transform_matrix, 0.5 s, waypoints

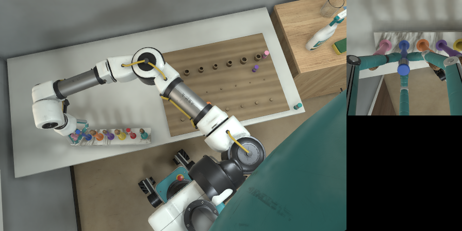R 500 183 144, 0 0 -100, -92 -40 0, 13, tips 0 -12 198, 10 6 199, -13 7 198. Base. Camera 91 1 1212, 20 -16 -97, -62 -79 0
matrix: 0.398 -0.917 0.001 0.500 -0.917 -0.398 -0.005 0.183 0.005 0.001 -1.000 0.144; gripper: 0.013; thumb: 0.000 -0.012 0.198; index: 0.010 0.006 0.199; middle: -0.013 0.007 0.198
base: 0.000 0.000 0.000

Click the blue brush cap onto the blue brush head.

matrix: 0.399 -0.917 0.000 0.500 -0.917 -0.399 -0.010 0.181 0.009 0.004 -1.000 0.148; gripper: 0.000; thumb: -0.001 -0.003 0.195; index: -0.006 -0.001 0.193; middle: 0.005 -0.002 0.192
